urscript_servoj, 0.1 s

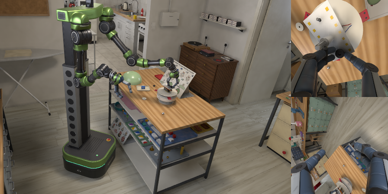R joints 27 -10 141 26 -55 154, 505 -361 327, 62 -12 -78, -78 -1 -62, 72, tips 0 -45 145, 12 44 147, -12 44 147. L joints 0 39 64 -11 -69 -161, 740 235 185, -8 -2 -100, 95 30 -8, 22, tips 0 21 144, 12 -17 146, -12 -18 146. Torso joints 719. Base. Camera 1010 -1755 1093, -22 86 -47, 95 29 9
servoj([0.4653, -0.1827, 2.4535, 0.4561, -0.9594, 2.6927]) # right
rq_move(109) # right
set_thumb([0.000, -0.045, 0.145]) # right
set_index([0.012, 0.044, 0.147]) # right
set_middle([-0.012, 0.044, 0.147]) # right
servoj([-0.0047, 0.6793, 1.1233, -0.1957, -1.2113, -2.8186]) # left
rq_move(211) # left
set_thumb([0.000, 0.021, 0.144]) # left
set_index([0.012, -0.017, 0.146]) # left
set_middle([-0.012, -0.018, 0.146]) # left
set_torso([0.719])
set_base([0.000, 0.000, 0.0000])

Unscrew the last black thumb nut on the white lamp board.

rq_move(108) # right
set_middle([-0.012, 0.045, 0.147]) # right
servoj([0.0072, 0.6682, 1.1418, -0.1215, -1.1885, -2.9420]) # left
rq_move(212) # left
set_thumb([0.000, 0.020, 0.144]) # left
set_base([0.000, 0.000, 0.0005])
